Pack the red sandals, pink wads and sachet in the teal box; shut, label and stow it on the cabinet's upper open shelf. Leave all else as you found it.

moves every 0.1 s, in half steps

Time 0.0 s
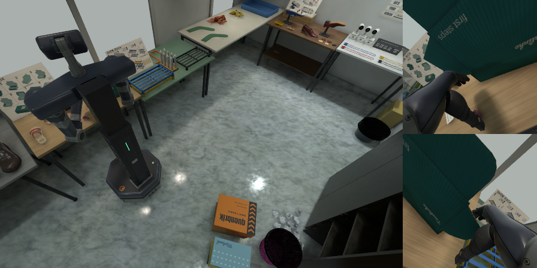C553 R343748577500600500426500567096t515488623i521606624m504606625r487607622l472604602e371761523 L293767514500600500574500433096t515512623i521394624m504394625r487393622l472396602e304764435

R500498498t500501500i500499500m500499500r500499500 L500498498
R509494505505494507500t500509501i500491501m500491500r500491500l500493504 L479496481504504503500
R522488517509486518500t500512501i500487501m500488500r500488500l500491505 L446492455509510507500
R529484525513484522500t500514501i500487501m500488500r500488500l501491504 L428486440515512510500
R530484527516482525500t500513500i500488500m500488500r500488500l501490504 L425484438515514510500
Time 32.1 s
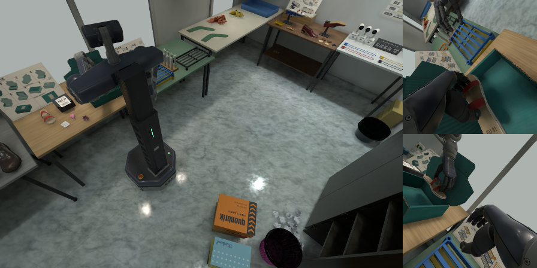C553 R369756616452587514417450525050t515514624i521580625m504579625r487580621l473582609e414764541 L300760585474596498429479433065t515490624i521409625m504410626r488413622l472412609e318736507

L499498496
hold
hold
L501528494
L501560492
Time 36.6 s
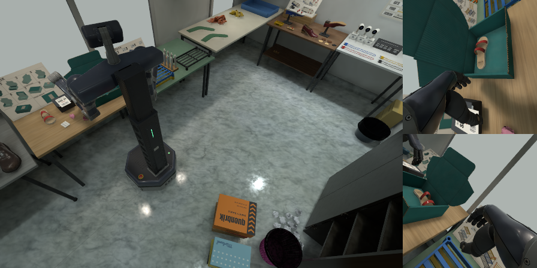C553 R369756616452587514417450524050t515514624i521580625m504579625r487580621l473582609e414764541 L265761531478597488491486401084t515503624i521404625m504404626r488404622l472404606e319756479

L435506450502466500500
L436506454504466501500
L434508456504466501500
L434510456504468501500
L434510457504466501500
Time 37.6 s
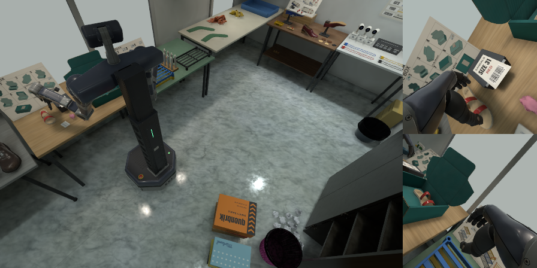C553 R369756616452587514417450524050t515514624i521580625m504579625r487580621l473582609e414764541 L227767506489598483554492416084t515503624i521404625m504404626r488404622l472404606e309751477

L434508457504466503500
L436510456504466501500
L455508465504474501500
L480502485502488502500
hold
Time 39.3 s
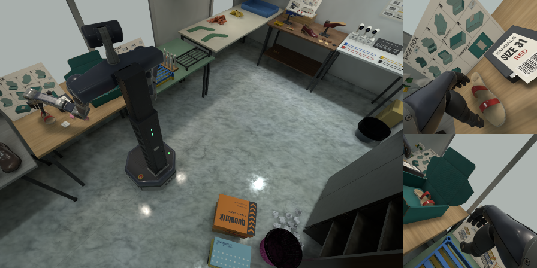C553 R369756616452587514417450524050t515514624i521580625m504579625r487580621l473582609e414764541 L214776499492598484572495431096t515509624i521397625m504398625r488397622l473401605e306750476

L505558509m500498500l499496498
L503552505r500499500
L502542500
L502524498
hold
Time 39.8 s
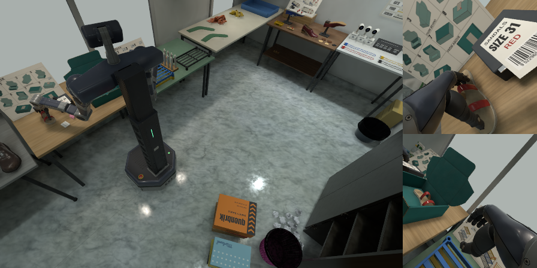C553 R368756616452587514417450524050t515514624i521580625m504579625r487580621l473582609e414764541 L214789500492598484571494430096t515511623i521396624m504396625r488395622l472397603e309752475

L500498498
hold
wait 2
Lt500489501i500512501m500509500r500508500l500506503
Lt500485501i500515501m500512500r500511500l501509504
Lt500487500i500513500m500512500r500511500l501508504
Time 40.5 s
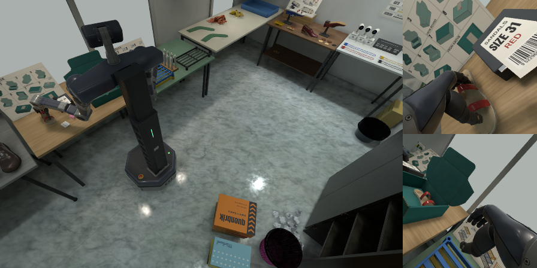C553 R368756616452587514417450524050t515514624i521580625m504579625r487580621l473582609e414764541 L214789500492598484571495430080t515501625i521407625m504404625r488403622l472402606e309752475

Lt500490500i500512500m500512500r500511500l500506503
Lt500488500i500507500m500512500r500511500l500512502
Lt500498500i500501500m500508500r500508500l500509502
Lt501493500i500503500m500497500r500501500
Lt501487499i499506500m500496500
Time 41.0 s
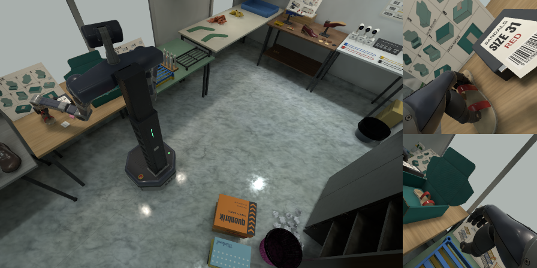C553 R368756616452587514417450524050t515514624i521580625m504579625r487580621l473582609e414764541 L214789500492598484571495430064t515493624i521413625m504415625r488414622l472415609e309752475

Lt501483499i499508500m500498500r500501500
Lt500485499i500509500
Lt500485499i500512500m500503500l500502500
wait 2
Lt499485499
L502494498
L502470498500502500500
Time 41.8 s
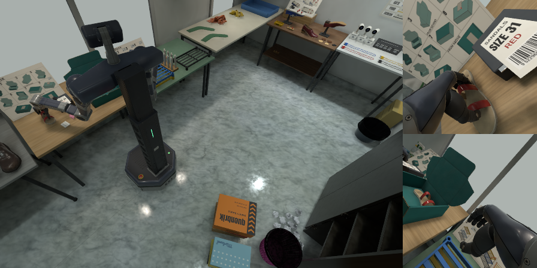C553 R368756616452587514417450524050t515514624i521580625m504579625r487580621l473582609e414764541 L214789500492598484571495430061t515491624i521413625m504417625r487413622l472417610e309752475

L507442497502504502500
L528430490503512507500
L549432483506520511500
L560438477508526513500
L564442475508528515500
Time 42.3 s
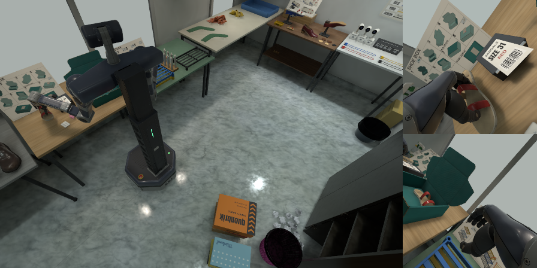C553 R369756616452587514417450524050t515514624i521580625m504579625r487580621l473582609e414764541 L223772497482598490561503421061t514491624i521413626m504417625r487412622l472417610e313755472

L568446478508530515500
L571450485508532513500
L570460494506532511500
L570470505502532510500
L570476517501534508500
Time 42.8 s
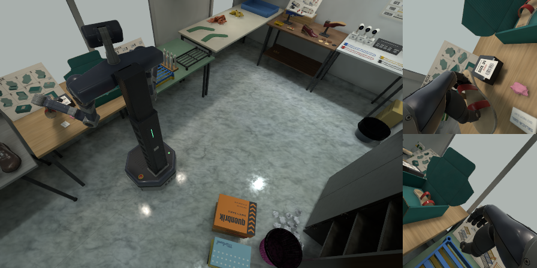C553 R368756616452587514417450524050t515514624i521580625m504579625r487580621l473582609e414764541 L241759495467594503534515407061t514491624i521413626m504417625r487412622l472417610e323760466

L573478525499534506500t502485499
L575482536495534505500
L578486542493536505500
L578492546493536505500
L574496548493534503500
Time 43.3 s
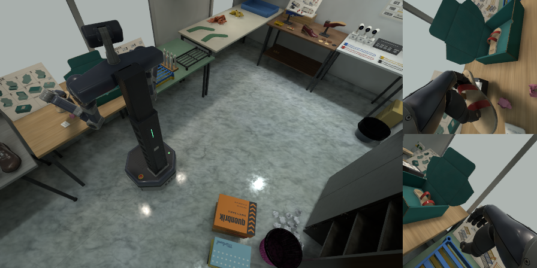C553 R369756616452587514417450524050t515514624i521580625m504579625r487580621l473582609e414764541 L259755504464593510503512401061t515491624i521413626m504417625r487413622l472417610e330762464

L571500549493534503500
L569502553493534503500
L566502559494534501500
L563500562492534501500
L560502568492532499500
